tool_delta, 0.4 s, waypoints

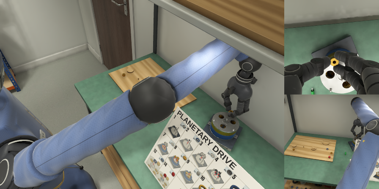R 384 732 625, 0 100 0, 41 -1 -91, 5, tips 0 -13 175, 15 15 178, -15 14 177. Base. Camera 844, -1 71 71, 100 2 0

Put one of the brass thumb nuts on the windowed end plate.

R504502502500500594495t500511495i500491496m500492497 B500500500
